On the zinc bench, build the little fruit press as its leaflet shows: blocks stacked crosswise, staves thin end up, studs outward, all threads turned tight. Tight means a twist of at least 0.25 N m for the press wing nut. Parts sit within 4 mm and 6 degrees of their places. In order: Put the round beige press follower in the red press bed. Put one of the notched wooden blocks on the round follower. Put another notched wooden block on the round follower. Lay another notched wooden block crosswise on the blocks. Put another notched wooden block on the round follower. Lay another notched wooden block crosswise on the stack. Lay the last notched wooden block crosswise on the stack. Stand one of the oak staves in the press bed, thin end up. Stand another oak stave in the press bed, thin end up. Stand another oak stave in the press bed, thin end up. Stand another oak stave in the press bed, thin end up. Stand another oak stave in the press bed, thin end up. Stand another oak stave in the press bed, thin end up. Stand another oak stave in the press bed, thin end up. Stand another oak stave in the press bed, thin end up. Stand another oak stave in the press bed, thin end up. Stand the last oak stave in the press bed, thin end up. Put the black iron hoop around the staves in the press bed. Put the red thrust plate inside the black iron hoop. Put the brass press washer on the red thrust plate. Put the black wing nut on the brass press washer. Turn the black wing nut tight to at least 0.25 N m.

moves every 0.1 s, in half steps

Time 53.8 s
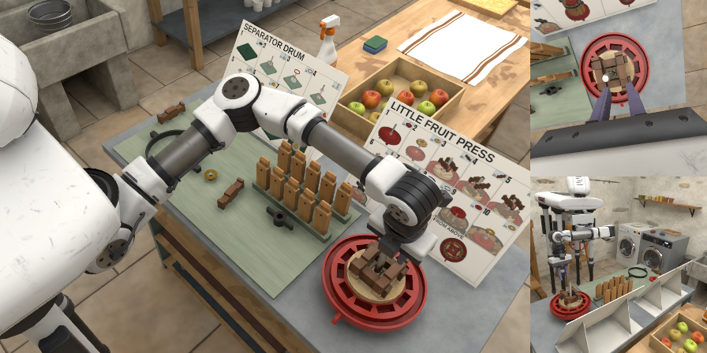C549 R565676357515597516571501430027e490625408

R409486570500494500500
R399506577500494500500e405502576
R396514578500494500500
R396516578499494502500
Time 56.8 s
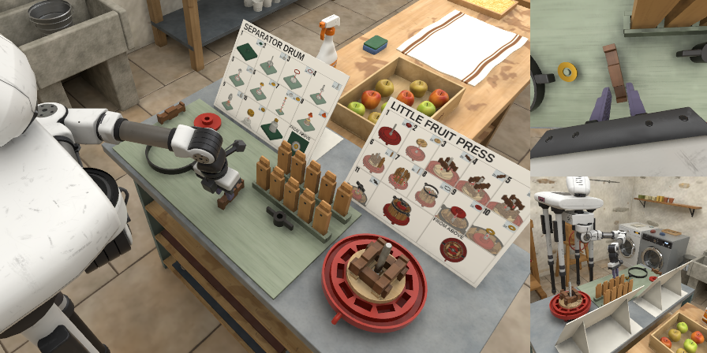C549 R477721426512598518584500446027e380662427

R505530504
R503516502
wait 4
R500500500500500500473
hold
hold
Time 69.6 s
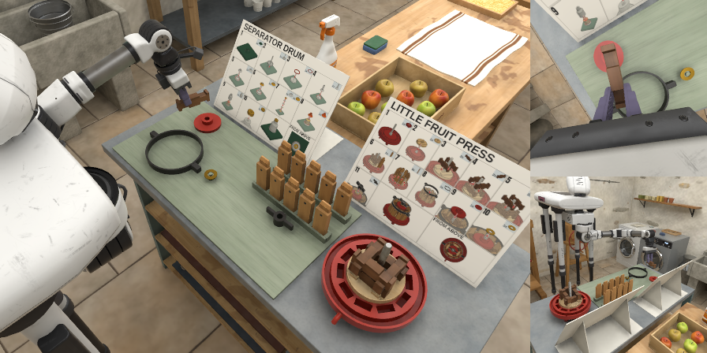C549 R448694491519597512551501414019e373659423

R605484418498532499500
R606484419498532499500
R606486419498532499500
R605486421498532499500
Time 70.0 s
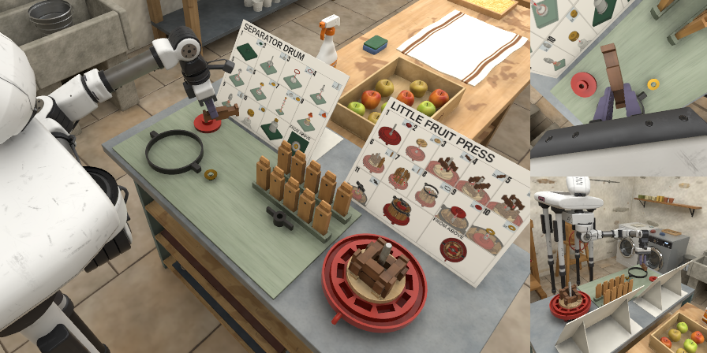C549 R467691476521597507532500405019e380657428

R607486422500532500500
R607486422500530500500e570496536
R605486421500530500500
R603486419498532499500
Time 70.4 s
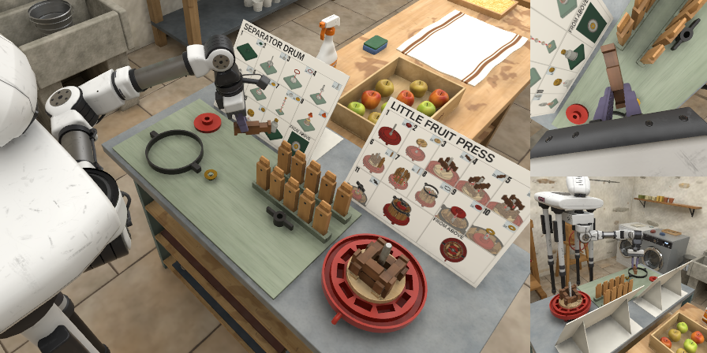C549 R489688459522597502510500401019e394656435

R602486418498532499500
R602486418500530500500
R601486415500530500500
R600486414500532497500
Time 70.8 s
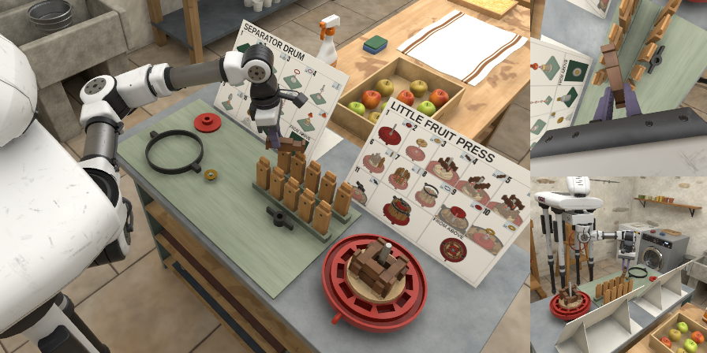C549 R514685439522598496484500401019e414652440

R596486412500532497500
R595486411500532500500
R593486407500532500500
R590488404500530500500
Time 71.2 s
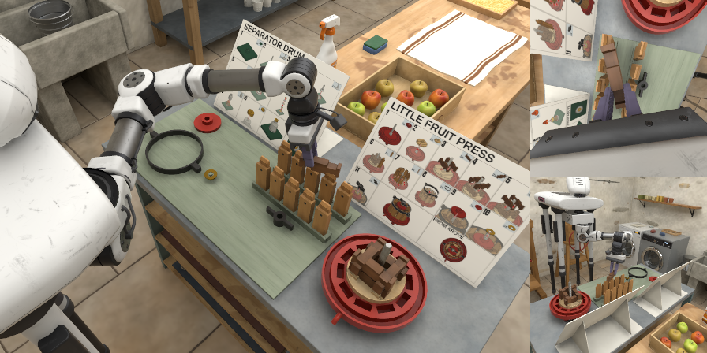C549 R534682419520598491461500408019e436648440

R586488402498530499500e607496482
R583490400500532497500
R581494396501532498500
R579500395500530500500
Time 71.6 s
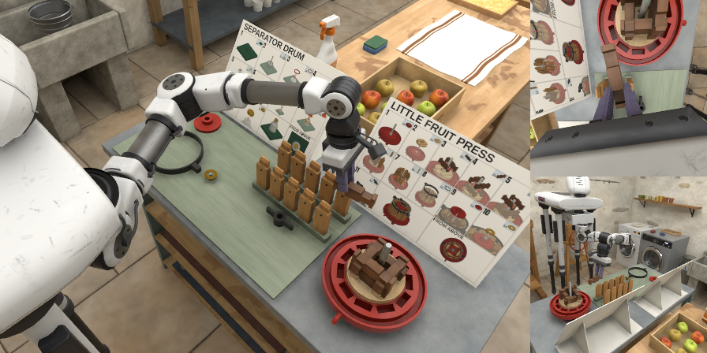C549 R552680398518597487441500419019e458646435

R575510394500526500500
R570522397498522499500
R557542415500514497500
R540556438500508497500
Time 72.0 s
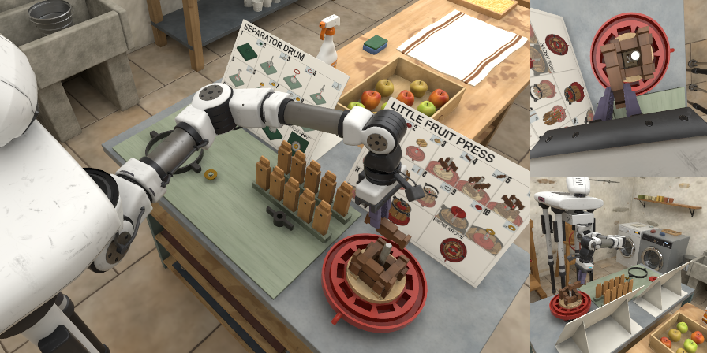C549 R566685377516597484429500430019e477647425

R521556468
R507542490
R500522500
R499506502
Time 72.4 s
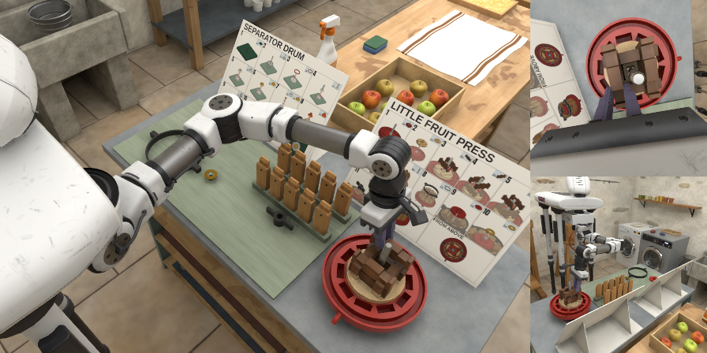C549 R569694372516597483428500431019e480651424

hold
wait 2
R500502500
R498506499499500502500
R498508499
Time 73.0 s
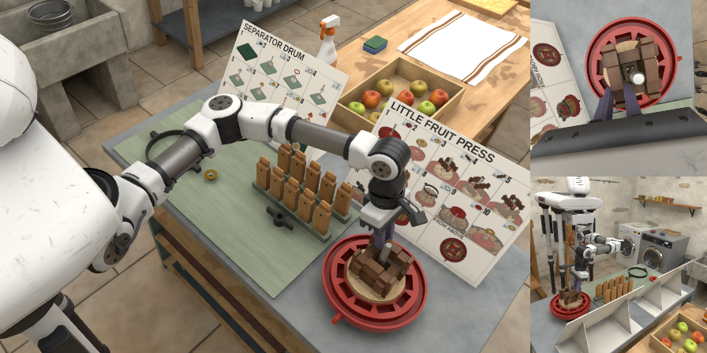C549 R569695372516597483428499431019e480651424

R499510502
R499510502
R500510500
R500510500
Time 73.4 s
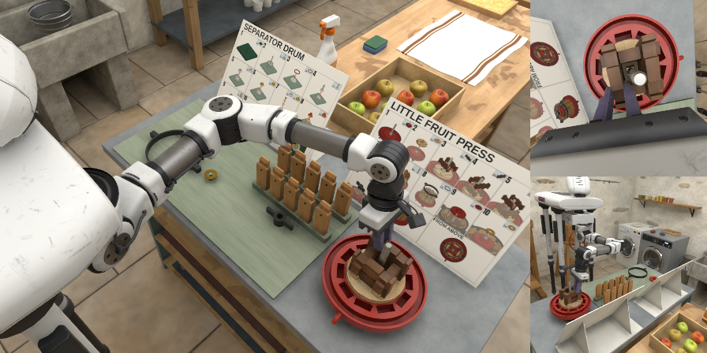C549 R569696373515597483428499431019e480652424

R500510500
R500506500
hold
hold
R500502500500500500518
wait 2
